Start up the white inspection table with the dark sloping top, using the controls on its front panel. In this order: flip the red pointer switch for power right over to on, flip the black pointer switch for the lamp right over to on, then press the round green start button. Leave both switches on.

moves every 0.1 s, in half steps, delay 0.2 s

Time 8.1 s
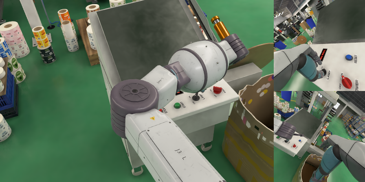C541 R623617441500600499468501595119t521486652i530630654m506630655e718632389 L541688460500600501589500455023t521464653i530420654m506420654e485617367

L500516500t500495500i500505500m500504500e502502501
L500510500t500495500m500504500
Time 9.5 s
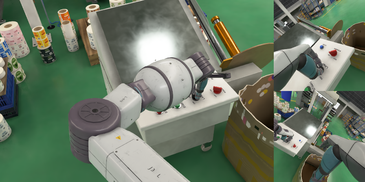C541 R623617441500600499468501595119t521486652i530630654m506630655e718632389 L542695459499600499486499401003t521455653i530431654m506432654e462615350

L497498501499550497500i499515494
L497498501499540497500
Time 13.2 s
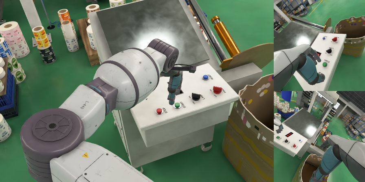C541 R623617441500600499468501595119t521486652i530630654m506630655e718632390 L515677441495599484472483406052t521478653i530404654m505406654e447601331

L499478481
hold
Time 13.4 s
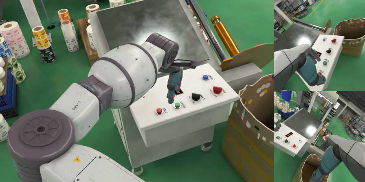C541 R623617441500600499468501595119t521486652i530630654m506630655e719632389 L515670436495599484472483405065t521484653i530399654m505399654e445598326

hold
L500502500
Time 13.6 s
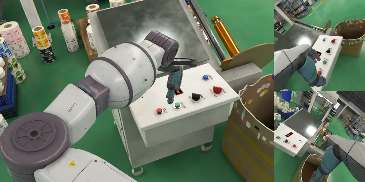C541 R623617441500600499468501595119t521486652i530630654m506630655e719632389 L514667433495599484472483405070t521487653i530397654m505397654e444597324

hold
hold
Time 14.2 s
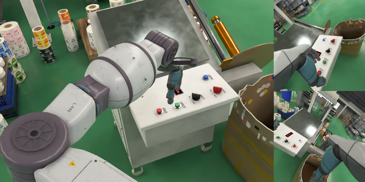C541 R622617441500600499468501595119t521486652i530630654m506630655e718632389 L514667433495598484472483406070t521487653i530397654m505397654e444597324

hold
hold
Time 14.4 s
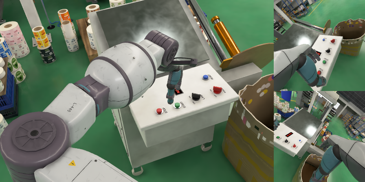C541 R622617441500600499468501595119t521486652i530630654m506630655e718632389 L514667433495598483472483406070t521487653i530397654m505397654e444597324

hold
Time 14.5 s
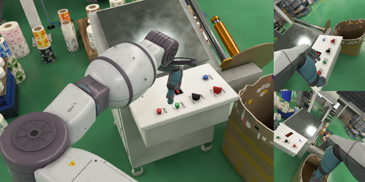C541 R622617441500600499468501595119t521486652i530630654m506630655e718632389 L514667433495598483472483406070t521487653i530397654m505397654e444597324

hold
hold
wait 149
done
